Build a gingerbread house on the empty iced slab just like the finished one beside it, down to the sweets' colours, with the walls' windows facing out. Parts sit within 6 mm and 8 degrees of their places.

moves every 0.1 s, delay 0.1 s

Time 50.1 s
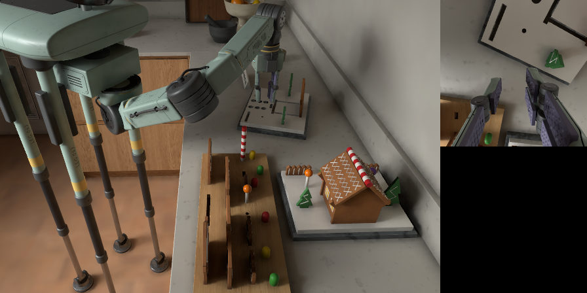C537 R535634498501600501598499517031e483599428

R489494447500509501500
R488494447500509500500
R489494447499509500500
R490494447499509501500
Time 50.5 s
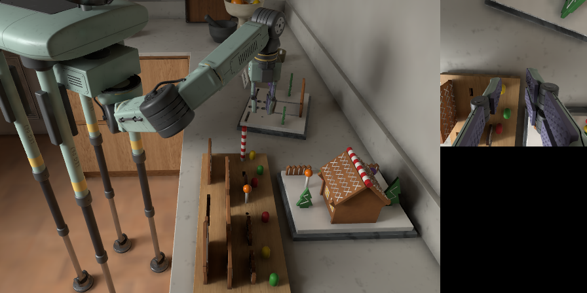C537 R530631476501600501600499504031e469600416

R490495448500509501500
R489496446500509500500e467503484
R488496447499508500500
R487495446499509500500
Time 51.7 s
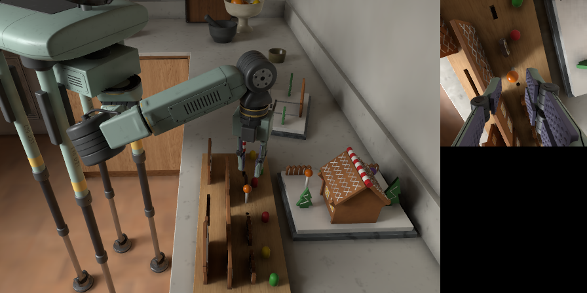C537 R519640416500600501595500468031e434608400

R500512499
R500504500
hold
hold
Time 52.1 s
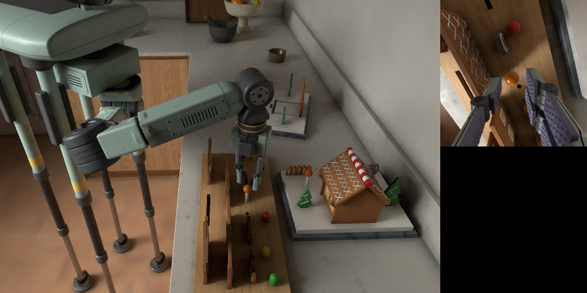C537 R518646415500600500594500467031e433612399

R499509500
R498517500
R499519500
R500516501
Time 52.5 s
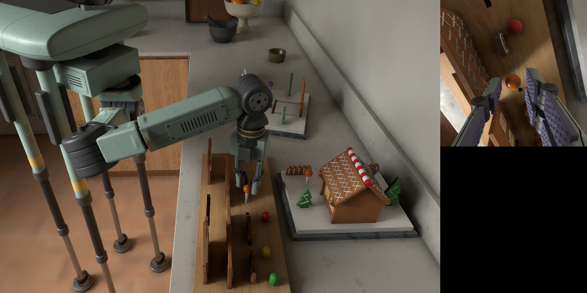C537 R518651415500600500594500466031e432613398

R500511501
R500507501
hold
hold
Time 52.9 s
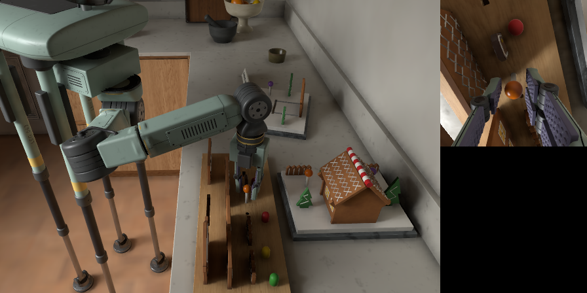C537 R518655415500600500594500467031e432616397

hold
R500500500500500500486
hold
hold
hold
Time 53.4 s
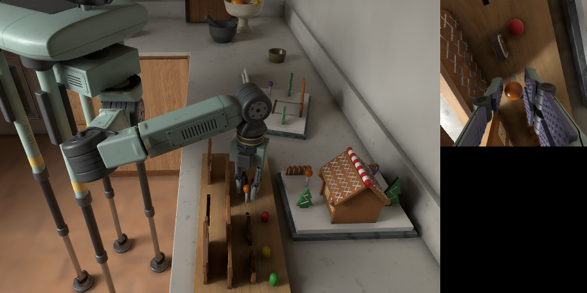C537 R518655415500600500594500467023e432616397

hold
hold
R500494500
R499483499
R503474506500498500500
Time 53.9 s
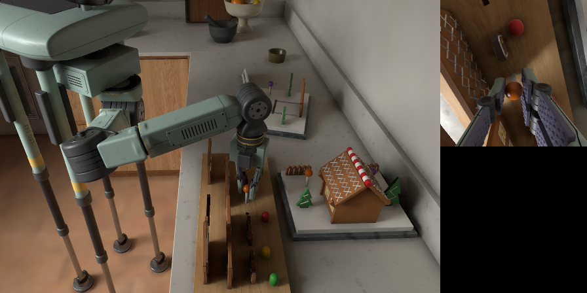C537 R518654415500600500594500467020e432615397

R510471519500495500500
R518475532500491501500
R523484540500489501500
R526491545500487500500
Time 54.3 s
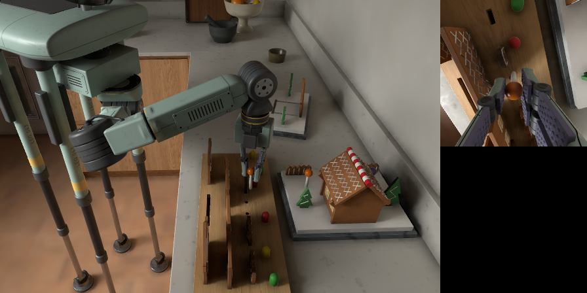C537 R521643422500600500596500473020e438610400

R528494548500486499500
R528497549501486499500
R526499549501487500500
R523500549500487500500
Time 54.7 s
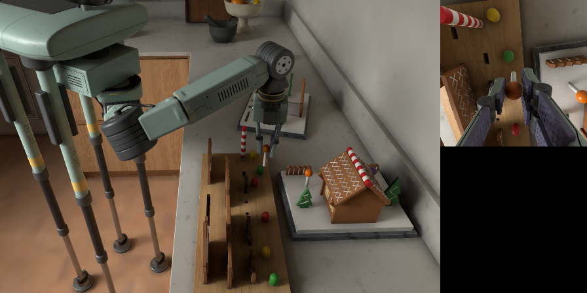C537 R532640441500600500600500492020e454606405

R519501548500487499500
R514501549500486499500
R511501553500486500500
R507501554500486500500
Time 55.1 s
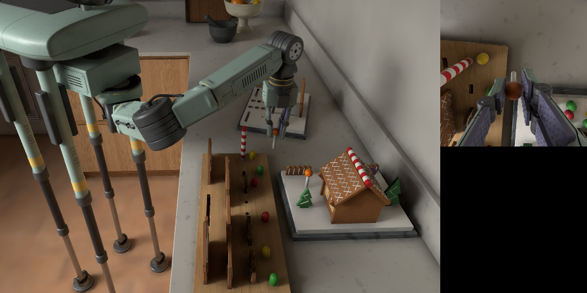C537 R540641462500600500599500512020e469605413

R503501554501487500500
R499501553501487499500
R497503554501486499500
R496504554500486500500
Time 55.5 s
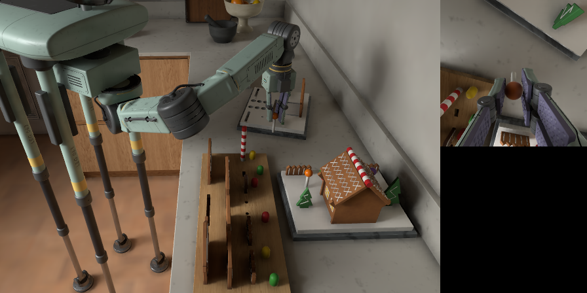C537 R542641485500600500595500531020e481604423

R495504552500487500500
R494504551501487500500
R494504548501488500500
R495507538501490500500
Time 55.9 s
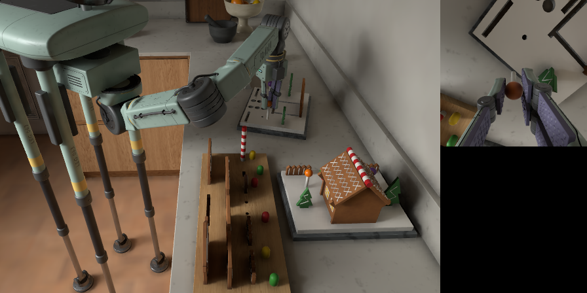C537 R539643507500600499587500549020e491603434

R497511524500494500500
R499510511500497500500
R500505503
hold
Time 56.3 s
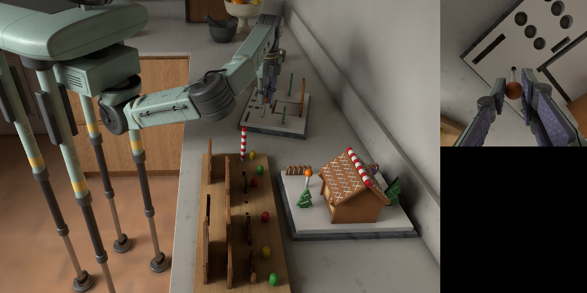C537 R538646518500600499582500558020e496604441

hold
hold
R500501500
R499503501501500500500
R498505502501500499500
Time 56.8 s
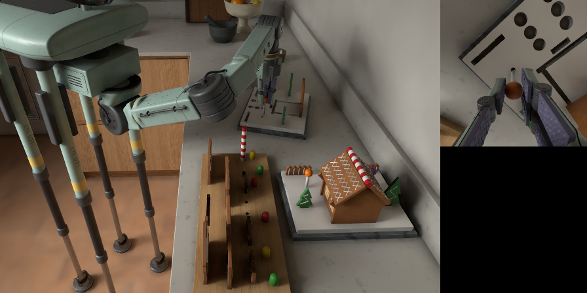C537 R538647519500600500582500558020e496605441

R498505501
R499504500
R500504500
R500504500
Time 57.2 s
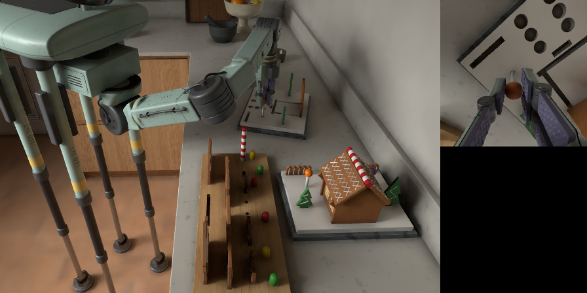C537 R537649519501600501582499558020e496605440

R500504500
R500505500
R500505500
R500505500
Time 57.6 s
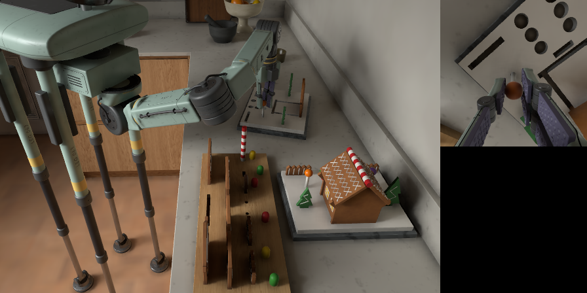C537 R537650519501600501582499558020e496606440

hold
hold
hold
R500500500500500500514
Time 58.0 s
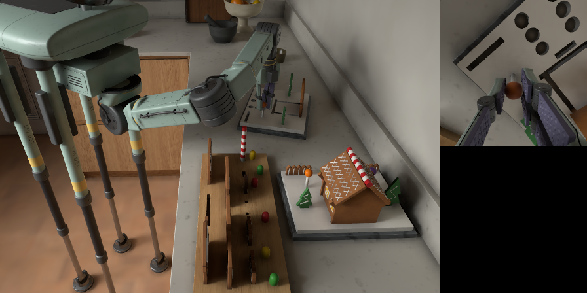C537 R537652519501600501582499558020e496607439

R500500500500500500511
hold
hold
hold
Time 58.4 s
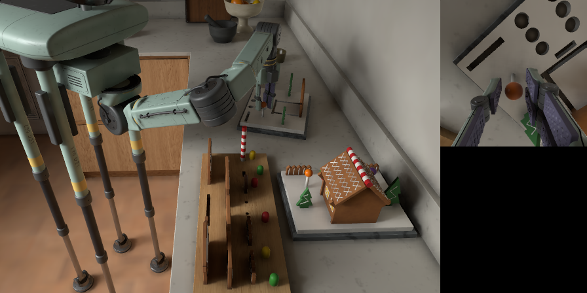C537 R537652519501600501582499558031e496607439

hold
hold
hold
R499490501
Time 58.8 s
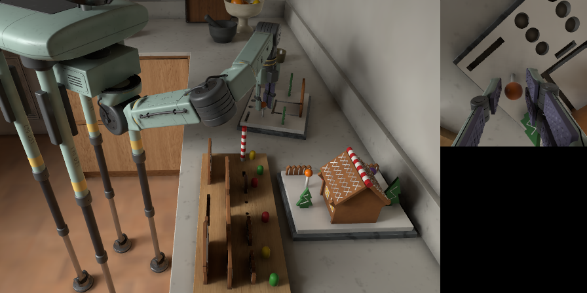C537 R537652519501600501582499558031e496607439

R499480498
R498474486500503500500
R497476470500506500500
R496482457500509500500
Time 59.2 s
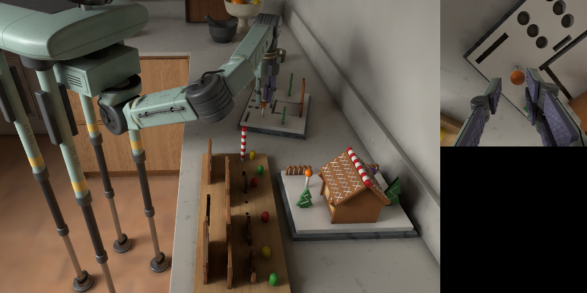C537 R537644515501600501583499556031e494604439

R494488450500511501500
R493492450500511501500
R494492451499511501500
R493492450499512500500
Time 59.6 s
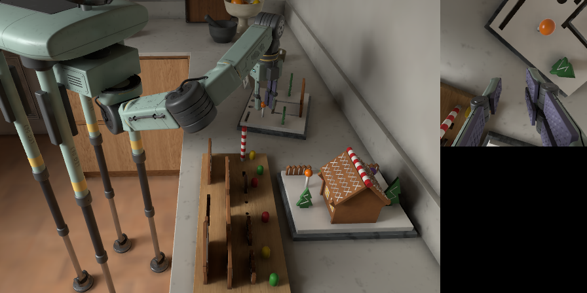C537 R534639495501600501591499542031e484603426

R493494451500511500500
R493495450500511501500
R494496450499511501500
R495499450499511501500
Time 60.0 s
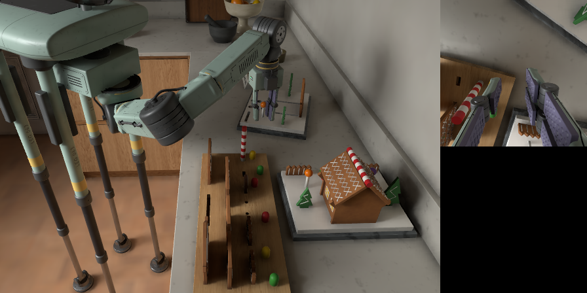C537 R532636474501600501596499527031e471604415

R495504449499512500500
R495514451500512500500
R494522456500511500500e473511484
R495530465500509501500
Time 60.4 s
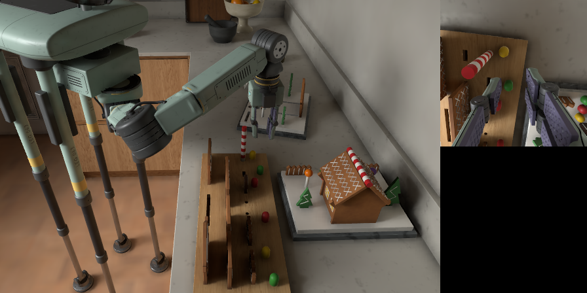C537 R530639453501600501600499510031e459607407

R497533476499508501500
R499530488499505500500
R499521496
R499511500
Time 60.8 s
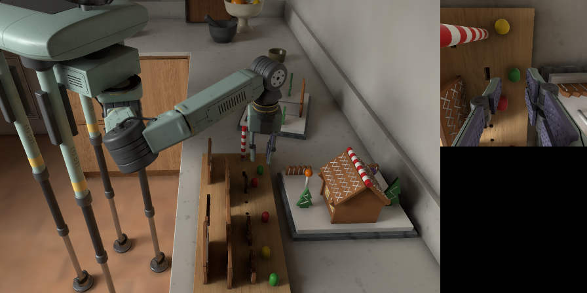C537 R529652445500600500600500501031e452613402

hold
hold
hold
R501508498
R502516497
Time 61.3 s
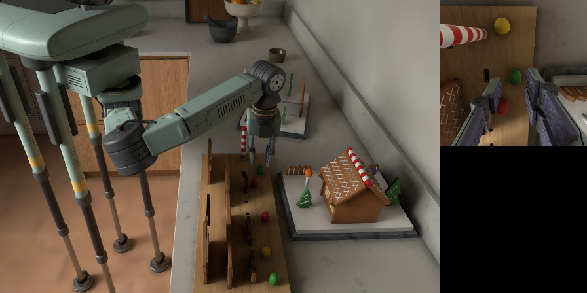C537 R529654445500600500600500501031e452615402

R502517498
R501512500
hold
R499502500
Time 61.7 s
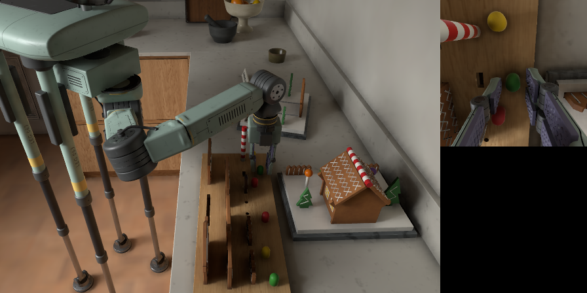C537 R529660444500600500600500501031e452617401

hold
hold
R500500500500500500485
hold
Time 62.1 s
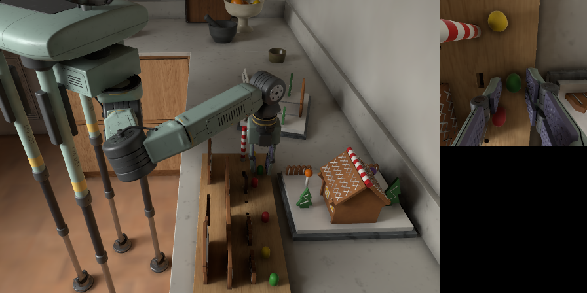C537 R529660444500600500600500501031e452618401

hold
hold
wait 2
R500498501
R501491506
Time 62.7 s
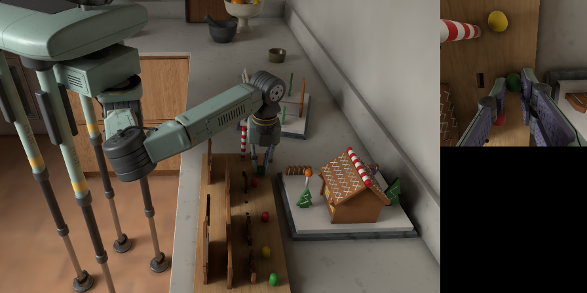C537 R529660444500600500600500501018e452618401

R503484513500498500500
R505481527500495500500
R506481540500493500500
R508482549500492500500
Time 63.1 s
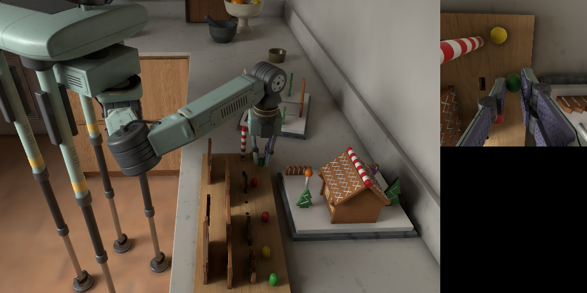C537 R530655449500600500600500504018e455615403

R509482551500492500500
R509483552500491500500
R508484552501491500500
R507485553501491500500
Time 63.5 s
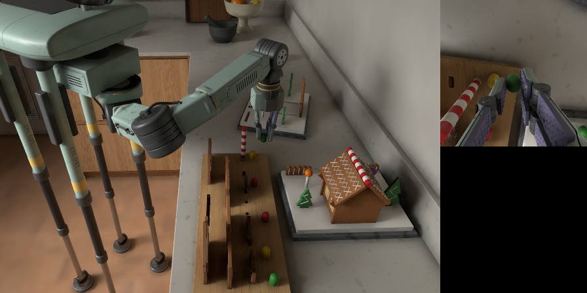C537 R533647470500600499599500516018e468608411

R507486551500492500500
R507486552500492500500
R507487551500492500500
R508487552501491499500
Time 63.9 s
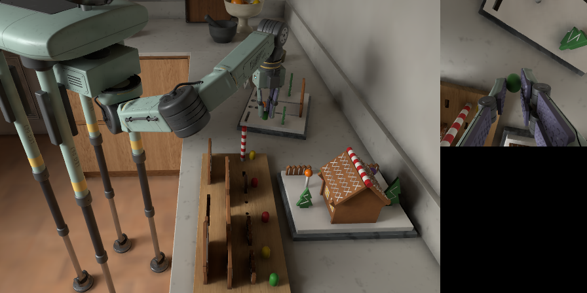C537 R536641492500600499596500528018e482603424

R508487551501491499500
R508488551501492500500
R508491552500492500500
R508496554500491499500
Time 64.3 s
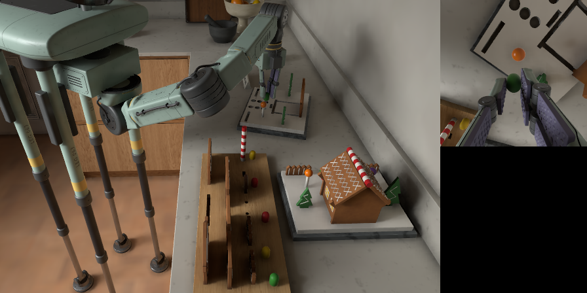C537 R539636514500600500592500539018e493599440

R507503554500491499500
R506515548501492499500
R505527544501492500500
R505536530500493500500
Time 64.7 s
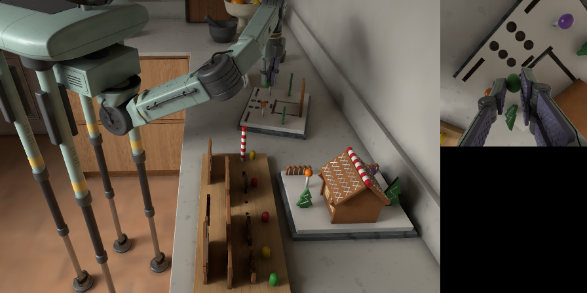C537 R542637536500600500586500551018e502599459

R504539518500494499500
R503533507
R501524502
R500513500501500500500
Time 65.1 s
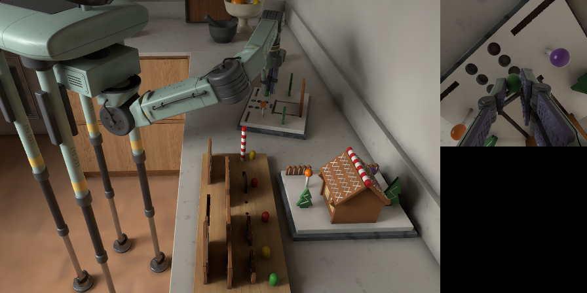C537 R543652545500600499582500558018e506606464

hold
hold
hold
R500501500
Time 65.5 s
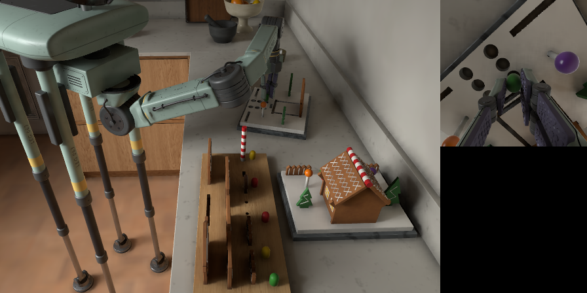C537 R543655545500600500582500558018e507608464

R501504499502500501500
R501505499
R501505500
R500505501
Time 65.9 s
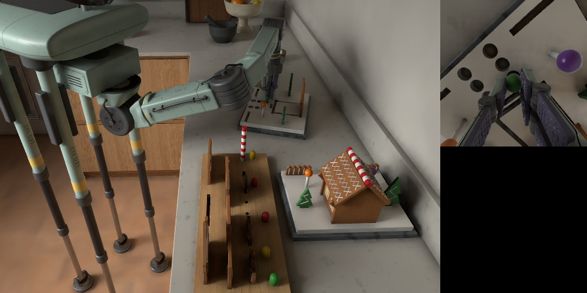C537 R543656545499600502582499558018e507609462

R499505501
R500504500
R500504500
R500504500
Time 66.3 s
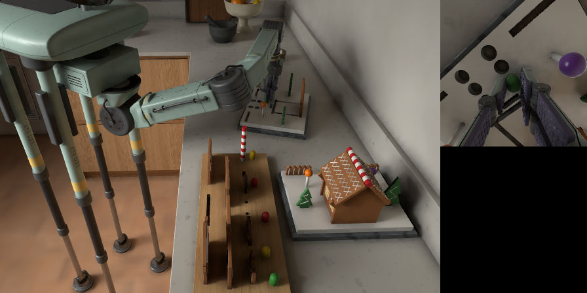C537 R543658545500600502582499558018e507610462

R500505500
R500504500
hold
hold
